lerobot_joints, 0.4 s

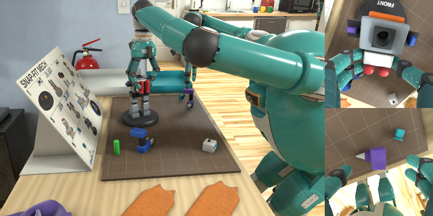R joints 113 76 -62 132 -72 94 9, 372 -169 943, -1 0 -100, -27 -96 0, 82, tips 0 -50 145, 12 49 147, -12 48 147. L joints 128 38 -72 73 -79 100 -82, 552 9 995, 2 1 -100, -84 -55 -2, 33, tips 0 24 145, 12 -26 146, -12 -26 146. Torso joints 379. Base. Camera 512 914 1302, -2 -91 -41, -100 2 1
{"right_j1.pos": 112.7, "right_j2.pos": 76.2, "right_j3.pos": -62.1, "right_j4.pos": 131.7, "right_j5.pos": -71.6, "right_j6.pos": 94.2, "right_j7.pos": 8.7, "right_grip.pos": 65, "right_thumb_x.pos": 0.0, "right_thumb_y.pos": -50.2, "right_thumb_z.pos": 145.1, "right_index_x.pos": 11.5, "right_index_y.pos": 48.8, "right_index_z.pos": 146.6, "right_middle_x.pos": -11.5, "right_middle_y.pos": 48.4, "right_middle_z.pos": 146.8, "left_j1.pos": 127.9, "left_j2.pos": 38.0, "left_j3.pos": -72.1, "left_j4.pos": 73.2, "left_j5.pos": -78.9, "left_j6.pos": 100.5, "left_j7.pos": -81.8, "left_grip.pos": 26, "left_thumb_x.pos": 0.0, "left_thumb_y.pos": 23.9, "left_thumb_z.pos": 144.9, "left_index_x.pos": 11.5, "left_index_y.pos": -25.6, "left_index_z.pos": 146.1, "left_middle_x.pos": -11.5, "left_middle_y.pos": -26.0, "left_middle_z.pos": 146.1, "t1.pos": 378.7, "forward.pos": 0.0, "left.pos": 0.0, "turn_left.pos": 0.0}

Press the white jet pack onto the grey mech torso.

{"right_j1.pos": 112.7, "right_j2.pos": 76.3, "right_j3.pos": -62.1, "right_j4.pos": 131.7, "right_j5.pos": -71.6, "right_j6.pos": 94.2, "right_j7.pos": 8.7, "right_grip.pos": 65, "right_thumb_x.pos": 0.0, "right_thumb_y.pos": -50.4, "right_thumb_z.pos": 145.1, "right_index_x.pos": 11.5, "right_index_y.pos": 48.7, "right_index_z.pos": 146.6, "right_middle_x.pos": -11.5, "right_middle_y.pos": 48.7, "right_middle_z.pos": 146.8, "left_j1.pos": 127.5, "left_j2.pos": 37.8, "left_j3.pos": -72.3, "left_j4.pos": 73.1, "left_j5.pos": -78.9, "left_j6.pos": 100.3, "left_j7.pos": -81.8, "left_grip.pos": 14, "left_thumb_x.pos": 0.0, "left_thumb_y.pos": -5.8, "left_thumb_z.pos": 131.4, "left_index_x.pos": 11.5, "left_index_y.pos": -1.3, "left_index_z.pos": 137.7, "left_middle_x.pos": -11.5, "left_middle_y.pos": -0.9, "left_middle_z.pos": 136.9, "t1.pos": 378.5, "forward.pos": 0.0, "left.pos": 0.0, "turn_left.pos": 0.0}
